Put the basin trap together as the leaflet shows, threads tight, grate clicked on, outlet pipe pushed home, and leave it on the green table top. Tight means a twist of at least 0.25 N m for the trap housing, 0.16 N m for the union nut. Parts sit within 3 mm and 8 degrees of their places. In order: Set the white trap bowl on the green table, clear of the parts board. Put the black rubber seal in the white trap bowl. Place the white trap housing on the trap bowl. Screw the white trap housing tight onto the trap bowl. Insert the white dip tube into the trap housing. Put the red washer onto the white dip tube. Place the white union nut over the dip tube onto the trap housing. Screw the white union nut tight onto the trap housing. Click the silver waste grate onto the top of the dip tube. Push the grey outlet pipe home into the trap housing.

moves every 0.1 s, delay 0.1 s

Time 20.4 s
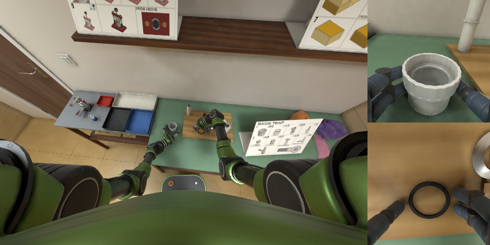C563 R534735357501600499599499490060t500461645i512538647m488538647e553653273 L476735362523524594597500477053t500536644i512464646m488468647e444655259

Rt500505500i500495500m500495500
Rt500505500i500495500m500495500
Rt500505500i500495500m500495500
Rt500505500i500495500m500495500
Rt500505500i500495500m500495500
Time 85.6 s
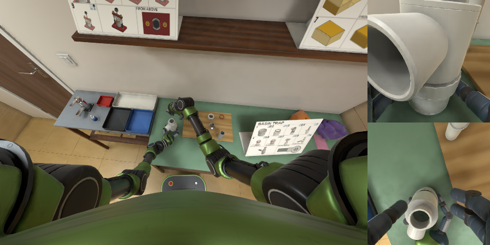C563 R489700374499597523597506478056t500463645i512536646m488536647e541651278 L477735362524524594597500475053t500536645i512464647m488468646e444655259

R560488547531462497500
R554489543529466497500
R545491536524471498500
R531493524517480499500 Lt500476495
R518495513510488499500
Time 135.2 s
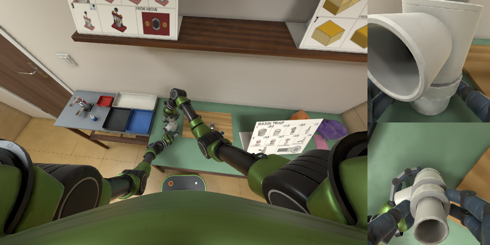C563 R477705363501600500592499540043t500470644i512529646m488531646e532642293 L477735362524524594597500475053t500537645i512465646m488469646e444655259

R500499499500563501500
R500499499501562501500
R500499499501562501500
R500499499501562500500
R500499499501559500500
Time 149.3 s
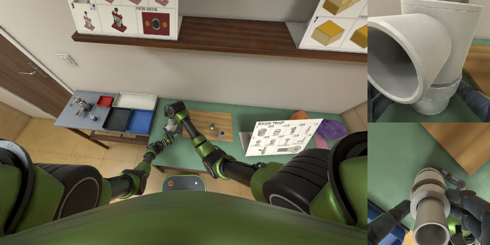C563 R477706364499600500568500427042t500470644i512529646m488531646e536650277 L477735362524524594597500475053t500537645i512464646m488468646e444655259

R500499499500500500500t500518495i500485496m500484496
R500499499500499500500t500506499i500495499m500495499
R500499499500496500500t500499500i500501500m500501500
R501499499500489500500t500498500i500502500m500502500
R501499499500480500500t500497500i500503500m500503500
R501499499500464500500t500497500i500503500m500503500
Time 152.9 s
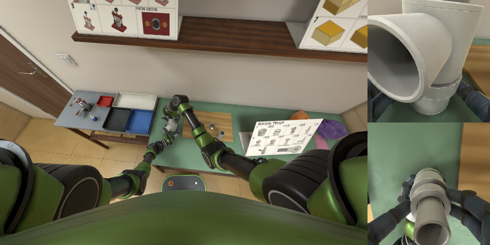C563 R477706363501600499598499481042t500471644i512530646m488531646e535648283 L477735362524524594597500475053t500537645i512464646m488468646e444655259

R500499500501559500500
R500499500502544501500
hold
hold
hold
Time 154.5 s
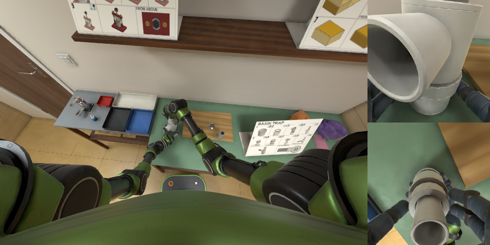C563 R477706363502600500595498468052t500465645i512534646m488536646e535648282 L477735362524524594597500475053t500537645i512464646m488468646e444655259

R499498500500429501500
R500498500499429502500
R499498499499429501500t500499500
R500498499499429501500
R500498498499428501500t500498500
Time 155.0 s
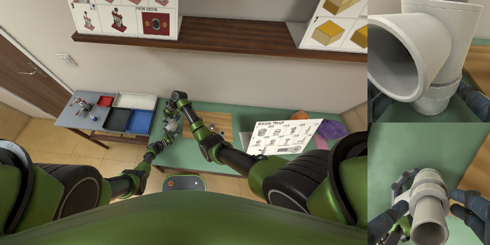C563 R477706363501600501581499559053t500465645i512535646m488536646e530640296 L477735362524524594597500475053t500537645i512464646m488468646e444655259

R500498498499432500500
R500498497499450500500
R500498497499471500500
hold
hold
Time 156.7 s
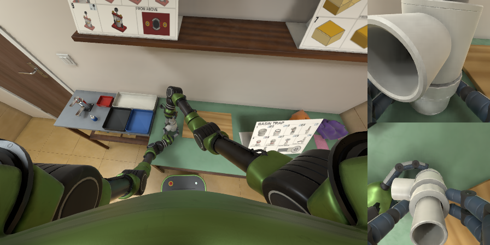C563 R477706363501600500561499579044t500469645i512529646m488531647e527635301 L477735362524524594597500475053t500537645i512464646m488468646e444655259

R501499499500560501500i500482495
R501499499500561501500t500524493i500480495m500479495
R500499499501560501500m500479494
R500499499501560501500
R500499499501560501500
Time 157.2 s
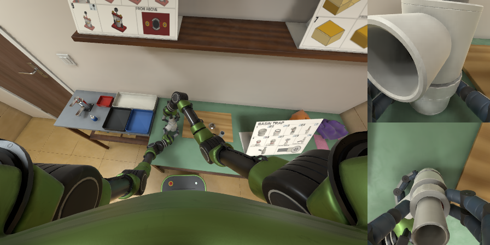C563 R477706364501600500599499511042t500470644i512529646m488530647e533645289 L477735362524524594597500475053t500536645i512464646m488468646e444655259

R500499499501561501500
R500499499501561500500
R500499499501558500500
R500499500501542501500
R499499500
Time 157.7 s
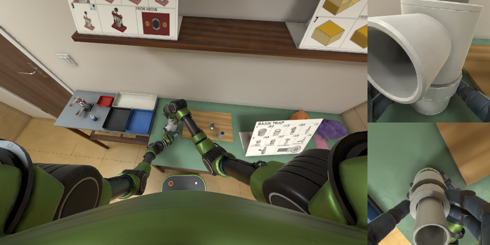C563 R477706364501600499578499438042t500470644i512529646m488530647e536649279 L477735362524524594597500475053t500536645i512464646m488468646e444655259

R500499500501510500500
R500499499
hold
R500499499
Rt500518495i500485496m500484496
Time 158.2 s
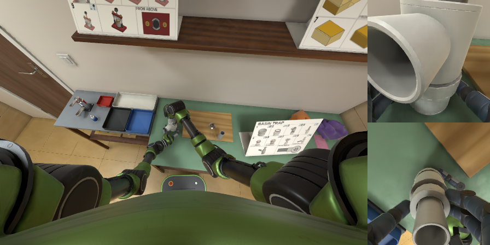C563 R477706364501600500572499431043t500470644i512529646m488530647e536649278 L477735362524524594597500475053t500536645i512464646m488468646e444655259

R500499499500498501500t500506499i500495499m500495499
R500499499500495501500t500499500i500501500m500501500
R500499499500489501500t500498500i500502500m500502500
R501499499501480500500t500497500i500503500m500503500
R501500498500463500500t500497500i500503500m500503500
R501500498500446500500t500497500
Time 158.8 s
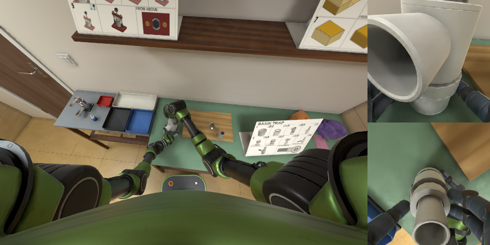C563 R477706364501600500584499446050t500466645i512533646m488534647e536649280 L477735362524524594597500475053t500536645i512464646m488468646e444655259

R501499498500433501500i500502500m500502500
R500498499500427502500i500502500
R500498499500425502500t500499501
R499498498500428502500t500499501
R499498498500447502500
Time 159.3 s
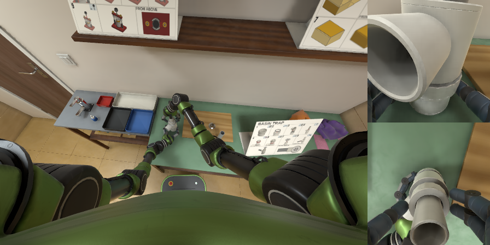C563 R477706363501600501594499535054t500464645i512535646m488536647e532643292 L477735362524524594597500475053t500536645i512464646m488468646e444655259

R499498498499469501500
hold
hold
hold
hold
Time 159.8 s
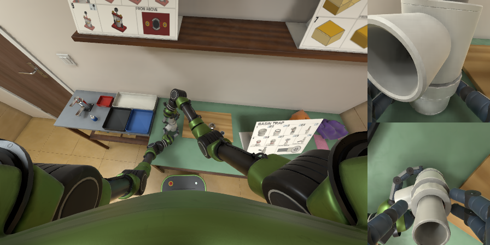C563 R477706363500600500581501559055t500464646i512535646m488536647e530640297 L477735362524524594597500475053t500536645i512464646m488468646e444655259

R501499499500501500500t500504500i500496500m500496500
R501499499500502500500t500505500i500495500m500495500
R501499499500505500500t500505500m500495500
R501500499500507500500t500505500i500495500m500495500
R501500499500511500500t500504499i500497500m500497499
R501500499500513500500t500514496i500490498m500489497
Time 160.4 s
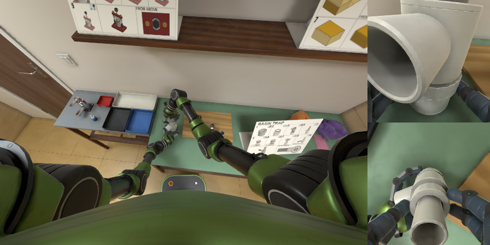C563 R477706363500600500584501554046t500468646i512531647m488532647e531640296 L477735362524524594597500475053t500536645i512464646m488468646e444655259

R500499499500514500500t500522493i500483496m500482496
R500499499500514500500t500524492i500481495m500480495
R500499499501513500500t500524492i500480495m500479495
R500499499501512500500
R501499499500512501500
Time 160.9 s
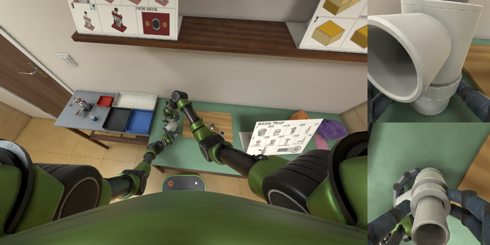C563 R477706363500600500593500538043t500470645i512530646m488531646e532642293 L477735362524524594597500475053t500536645i512464646m488468646e444655259

R501499499500511501500
R501499499500511501500
R500499499500511500500
R500499499500512500500
R500499499500512500500
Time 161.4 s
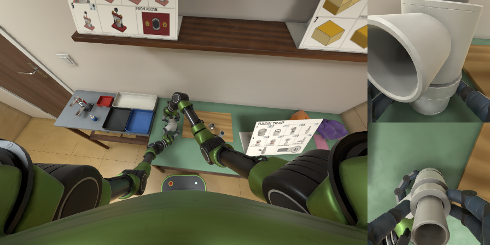C563 R477706363500600500597500523043t500470645i512530646m488531646e533644290 L477735362524524594597500475053t500536645i512464646m488468646e444655259

R500499499500511500500
R501499499500511500500
R501499499501511500500
R500498499501511501500
R500498499500511501500
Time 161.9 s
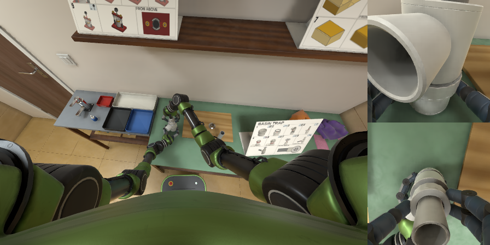C563 R477706363500600500600500508043t500470645i512530646m488531646e534645288 L477735362524524594597500475053t500536645i512464646m488468646e444655259

R500499499500512501500
R500499499500512500500
R500499499500512500500
R500498499500511500500
R500499499500511500500
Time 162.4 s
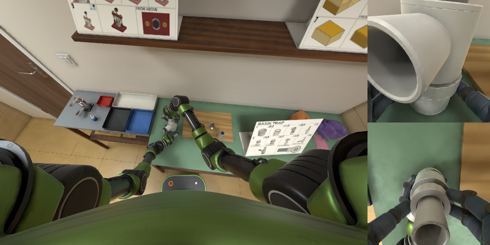C563 R477706363500600500600500492043t500470645i512530646m488531646e535647285 L477735362524524594597500475053t500536645i512464646m488468646e444655259

R501499499501511500500
R501499499501511501500
R501499499501511501500
R500498499500511501500
R500498499500511500500
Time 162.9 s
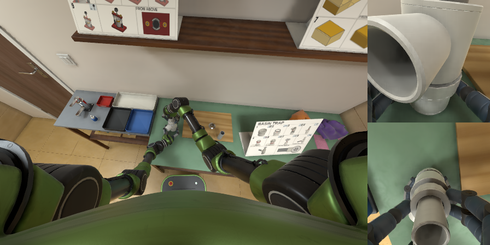C563 R477706363500600500598501478043t500470645i512530646m488531646e536648283 L477735362524524594597500475053t500536645i512464646m488468646e444655259

R500499500500512500500
R500499499500512500500
R501499499500512500500
R501498499500511500500
R501498499501511500500
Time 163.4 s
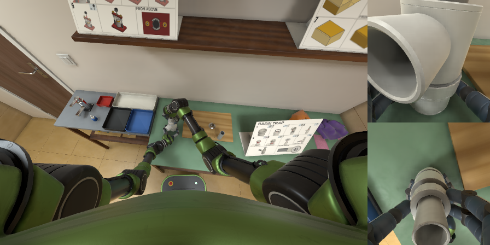C563 R477706363500600500593500463043t500470645i512530646m488531646e536648281 L477735362524524594597500475053t500536645i512464646m488468646e444655259

R500498499501511500500
R500499499501512500500
R500499500500512501500
R501499499500512501500 Li500521496m500522494
R501499499500512501500
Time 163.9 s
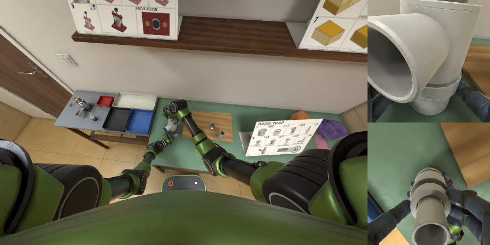C563 R477706364500600500586500450043t500470645i512530646m488531646e536649280 L477735362524524594597500475053t500536645i512464647m488468646e444655259

R501498499500511500500
R500498499500510500500
R500498499500508500500
R500499499501506500500
R501499499501505500500
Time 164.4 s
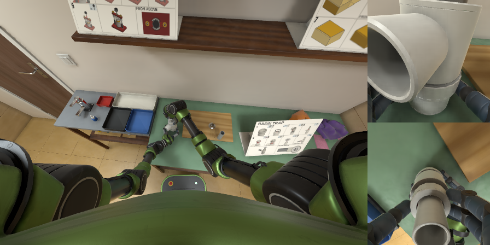C563 R477706364500600500580500440043t500470645i512530646m488531646e536649279 L477735362525524594597500475053t500536645i512464647m488468646e444655259

R501499499500505500500
R501498499500505500500
hold
R500498499500504500500
R500499499500504500500
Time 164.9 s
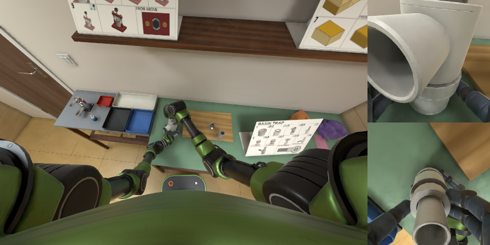C563 R477706364500600500577500436043t500470645i512530646m488531646e536650278 L477735362524524594597500475053t500536645i512464647m488468646e444655259

R500499499500505500500
R501499500501505500500
R501498499500505501500
R501498499500507501500
R500498499500508500500
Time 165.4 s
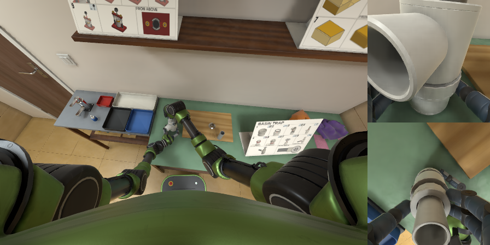C563 R477706364500600500573500432043t500470645i512530646m488531646e536650278 L477735362525524594597500475053t500536645i512464647m488468647e444655259

R500498500500508500500
hold
hold
R501499499500499500500 L500499499500500500500
hold
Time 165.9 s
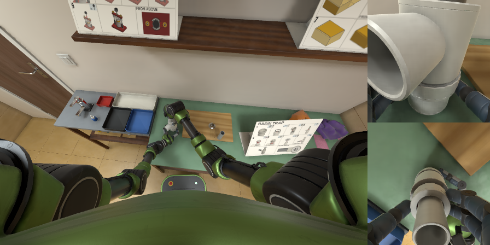C563 R477706364500600500570500428043t500471645i512530646m488531646e536650278 L477735362525524594597500474053t500535645i512463647m488467647e444655259

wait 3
Rt500514496i500488497m500487497
Rt500502500i500498500m500498500
Rt500499500i500501500m500501500
Rt500498500i500503500m500502500 L501499499
Rt500497500i500504500m500503500
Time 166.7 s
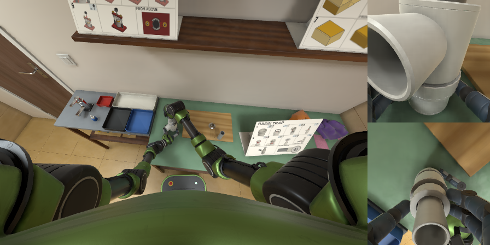C563 R477706364500600500571500429046t500468645i512531647m488533647e536650278 L477735362526524594596500474053t500536645i512463647m488467647e444655259

Rt500494500i500506500m500506500
Rt500492500i500507500m500507500
Rm500505500
hold
hold
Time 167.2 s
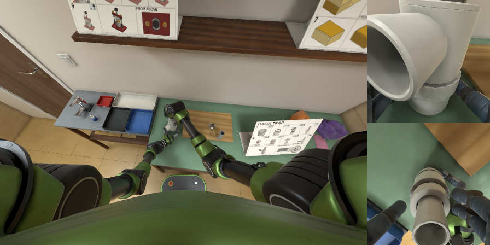C563 R477706364500600500570500429063t500460645i512539647m488540647e536650278 L477735362525524594597500474053t500536645i512463647m488467647e444655259

R500495499
R501484499
R506472505501498500500 L500499499500499500500
R516462517504495499500 L501499499500498500500
R528464530506492498500 L501499499500495500500
R540477542508489497500 L502499499500492500500
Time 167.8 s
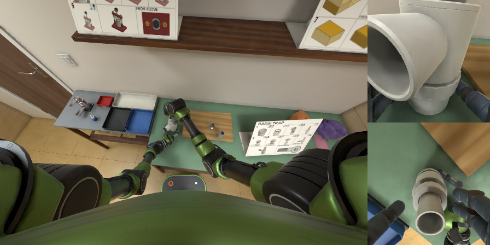C563 R479698366500600502572501431063t500459645i512540647m488540647e536649280 L477735362524524594597500475053t500536645i512463647m488467647e444655259

R550493546509486496500 L502499499500490500500
R559504545511483495500 L502499499500488500500
R566507537513481495500 L502499499501488500500
R572506525514479495500 L502499498501487500500
R576504513515478495500 L502499498500488500500
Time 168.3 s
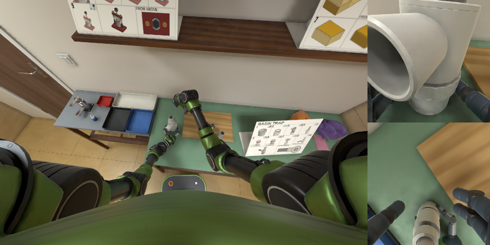C563 R500696383504599516585505448063t500459645i512540647m488540647e543649283 L477735362511524597599500489053t500536645i512463647m488467647e445656255

R578502504516478494500 L502499497500491500500
R579505496516478494500 L501500498500494500500
R577511488515478494500 L501500498
R572519479514479494500 L500500499500498500500
R565528469513481495500
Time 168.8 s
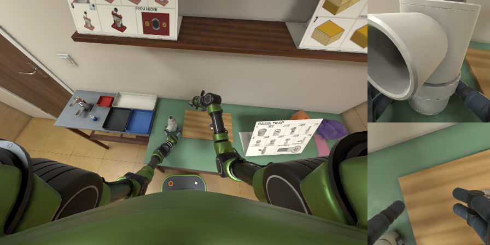C563 R530699384503593536597506476063t500459645i512540647m488540647e552653272 L477735362500523597600500500053t500536645i512463647m488467647e445656254

R558535461512483495500
R551540456510485496500
R544540456509487496500
R535535461507490497500
R526527470505493498500
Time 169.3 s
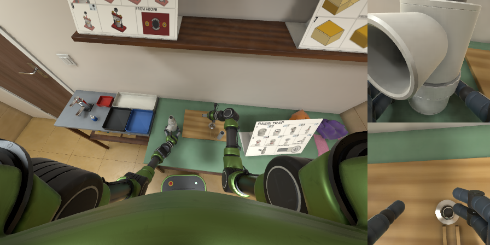C563 R551712370498587550600503499063t500459645i512540647m488540647e555656256 L477735362500524597600500500053t500536645i512463647m488467647e445656255

R515516481503496498500
hold
hold
hold
R500499499500500500500
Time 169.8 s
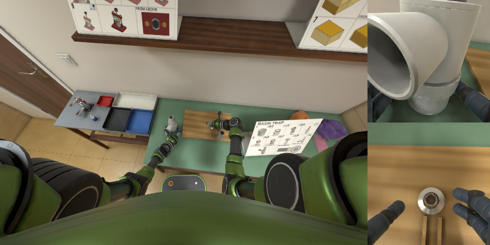C563 R556718364498585553600501504063t500459645i512540647m488540647e554656253 L477735362500524597600500500053t500536645i512463647m488467647e445656255

Lt500477495i500523495m500523493
R500500500498500500500t500507501i500493500m500493500 L500499499t500486498i500514498m500514497
R500503502492500500500t500502501i500499500m500499500 Lt500497500i500502500m500502500
R500507504484500499500t500509499i500493499m500493499 L500498499t500501500i500498500m500498500
R500512508475499499500t500505500i500495500m500495500 Lt500502499i500497500m500497500
R500517510467499498500t500505500m500495500 L500498500t500503500i500496500m500497500
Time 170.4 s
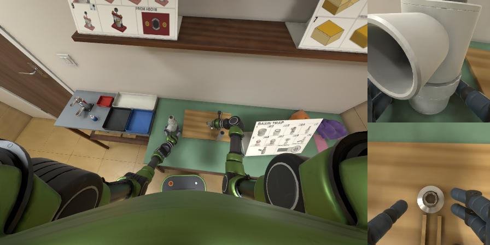C563 R557719365498589545600501503052t500466645i512535646m488535646e556655260 L477735362500524597600500500057t500538645i512462647m488466647e445656255

R500521511463499498500t500503500i500496500m500495500 Lt500505500i500494500m500492500
R500523509465500498500t500508498i500494499m500494499 Lt500514501i500488500m500485500
R499523506475500498500t500501500i500499500m500499500 Li500491500m500487500
R499520502485500499500t500504500i500497500m500497500 Lt500507500i500495499
R499516500t500497501i500500501m500501501
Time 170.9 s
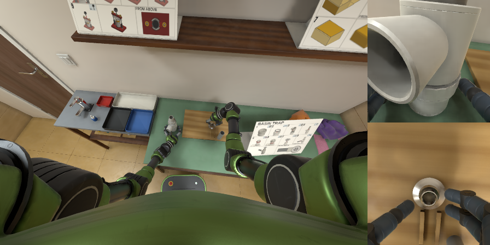C563 R557729367500600504600500504039t500472645i512529646m488529646e560649285 L477735362500524597600500500083t500551646i512451647m488452647e445656253

R499510499497500500500
Rm500501500
R500502499
hold
hold
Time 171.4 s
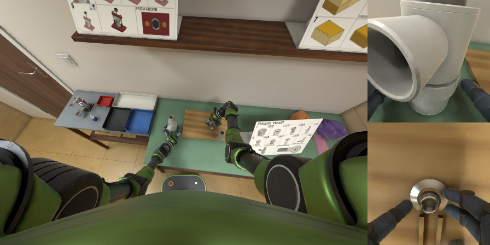C563 R556732368500600500600500504042t500470645i512529647m488529647e560647288 L477735362500524597600500500084t500551645i512451646m488450647e445656254

hold
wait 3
R499499500
hold
hold
R499499499
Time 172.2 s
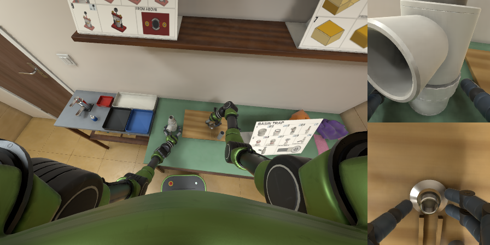C563 R556732368500600500600500504042t500470645i512529647m488529647e560647288 L477735362500524597600500500084t500551645i512451646m488450647e445656254

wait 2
Rt500505500i500495500m500495500
hold
Rt500505500i500495500m500495500
Rt500505500i500495500m500495500
Rt500505500i500495500m500495500
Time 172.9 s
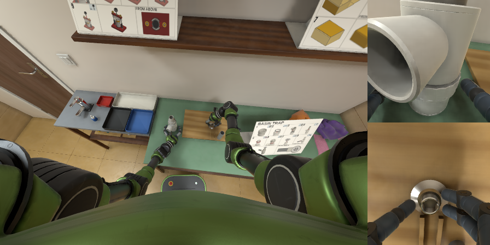C563 R556732368500600500600500504032t500475645i512524647m488524646e560647288 L477735362500524597600500500084t500551645i512451646m488450647e445656254

Rt500505500i500495500m500495500
Rt500505500i500494500m500495500
Rt500505500i500495500m500495500
Rt500505500i500494500m500495500
Rt500501500i500498500m500499500
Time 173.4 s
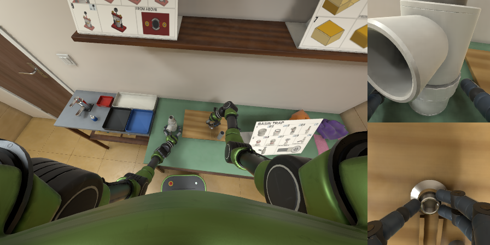C563 R556732368500600500600500504019t500481646i512517648m488518647e560647288 L477735362500524597600500500084t500551645i512451646m488450647e445656254

Rt500505498i500495498m500496498
Rt500510496i500492496m500493497
Rt500514494i500489495m500490496
Rt500513495
Rm500489496 L500499494
R500499499i500488496 L500497483
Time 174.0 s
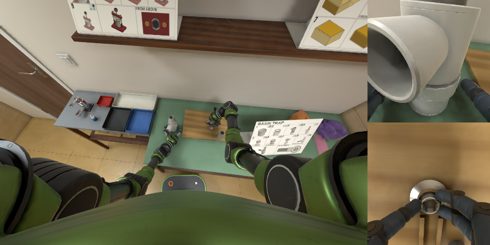C563 R556732368500600500600500504017t500483645i512518647m488518647e560647288 L477735362500524597600500500084t500551645i512451646m488450647e445656254

R499494499 L498492470499502500500
R498485498499500502500 L494480461497508501500
R495475498498501504500 L489468461495513502500
R490466496494502508500 L485460477493518502500
R485462495491503512500 L484457497492521503500
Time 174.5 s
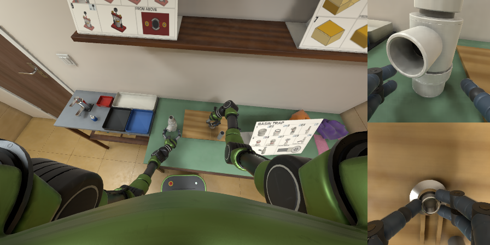C563 R555728367498600499600502504017t500483645i512517647m488518647e560648287 L475729351508527596600501492084t500551645i512451646m488450647e441655234

R482461495488504515500 L484457512491522502500
R477456495485505519500 L490452512490523498500
R471449494481506523500 L498441504490523491500
R466442491478506527500 L509432493492521483500
R464438489477507529500 L518427483494518478500
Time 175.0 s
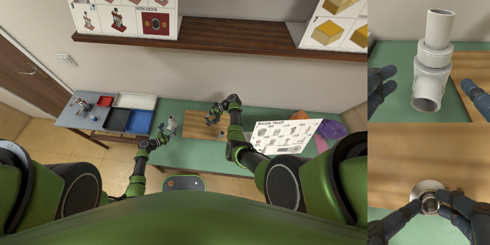C563 R546711365474595481597525495016t500484645i512517647m488518647e562645291 L473709353537536586593494463084t500551645i512450646m488450647e445655233

R464438488477507530500 L524426477495516474500
R463438488476508530500 L528426475496516473500
R463439488476507531500 L529427476496516471500
R462439489476507531500 L531429478495516469500
R462440489476507531500 L532440485493517464500
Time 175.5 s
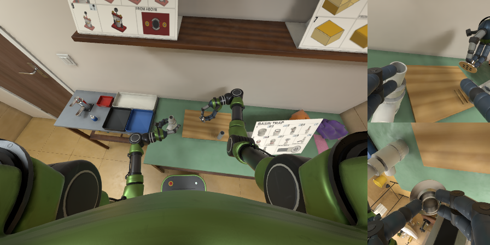C563 R531687361438568460579556473016t500484645i512517647m488518647e563644295 L482681345564526572575462446084t500551645i512450646m488450647e446654230

R462440488476508530500 L533454493491517460500
R466447488479507527500 L532472504489518457500
R472456490482506523500 L531486513487517456500
R481471493488504516500 L526497516488515461500
L521502516490511468500
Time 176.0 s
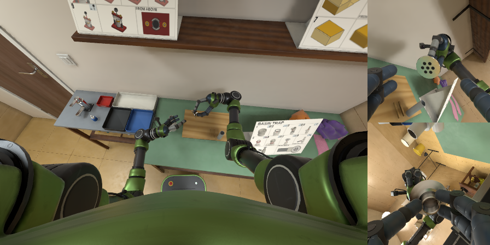C563 R518665357417529453552568449016t500484645i512517647m488518647e560647290 L495666344584494553531425442084t500551645i512450646m488450647e443656244

L514503511493507479500
Rt500510496i500488495
hold
R499499498
hold
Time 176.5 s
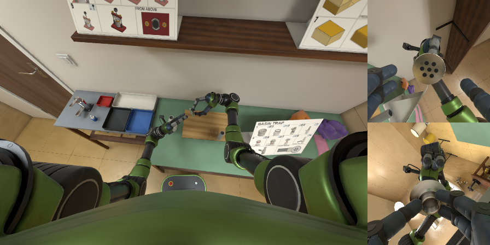C563 R516662356415522453548569446016t500484644i512517647m488517647e559647288 L500667347585478548508416447084t500551645i512450646m488450647e444656252

hold
hold
hold
R500499499 L507496503499501502500t500495500i500505500m500504500
L513492507498503505500
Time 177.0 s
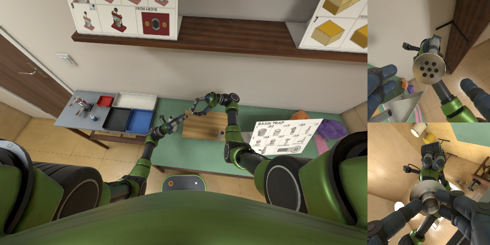C563 R516662356415522453548569446016t500484644i512517647m488517647e559647288 L500667347585478548508416447084t500551645i512451646m488450647e444656252

L518490510497503506500i500504500m500504500
L519490511497503506500t500496500i500503500m500503500
L517493509t500499500i500501500
L515495507m500501500
Li500499500
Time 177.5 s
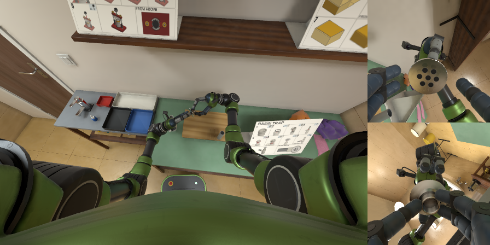C563 R516662356415522453548569446016t500484644i512517647m488517647e559647288 L507664351588485545512414449073t500545645i512456646m488455647e444656255

hold
hold
L500499499
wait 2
Lt500495500i500505500m500505500
hold
Lt500495500i500505500m500505500
